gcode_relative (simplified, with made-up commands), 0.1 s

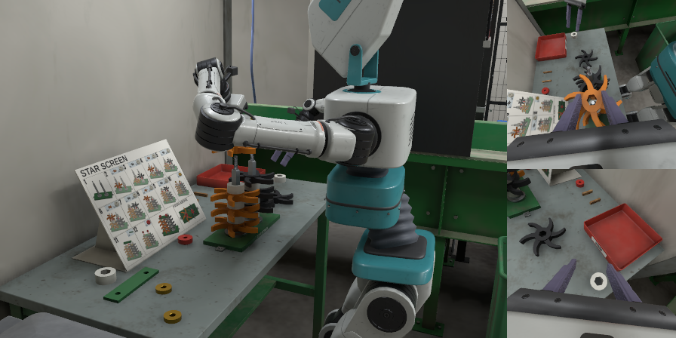R 472 -543 101, 40 42 -82, 72 -70 -1, 74. L 423 29 307, -4 -57 -82, -100 6 0, 49. Base. Camera -137 1348 630, 34 -90 -27, -93 -36 1

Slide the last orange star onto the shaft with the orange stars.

T1 G91 G1 X1.7 Y-10.8 Z-10.4
T2 G91 G1 X0.0 Y0.0 Z0.0 A0.0 B0.0 C0.0 S38.9
